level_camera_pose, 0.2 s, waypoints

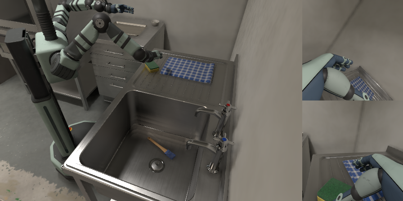R 6 616 1105, -17 72 67, 89 -18 43, 81, tips 13 -11 103, 18 88 105, 3 89 105, -11 90 102. L -163 399 1331, 64 6 -77, -77 -5 -64, 81, tips 13 10 103, 18 -89 104, 3 -89 105, -11 -90 102. Camera 995, 0 66 75, 100 0 0
R501654526483572567589482543081t500500500i500500500m500500500r500500500 L459600583564506423423495436081t500500500i500500500m500500500r500500500

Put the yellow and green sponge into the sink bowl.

R501656529482570569589482542081t501500500i500501500m500500501r500499501 L459600582564506423423495436081
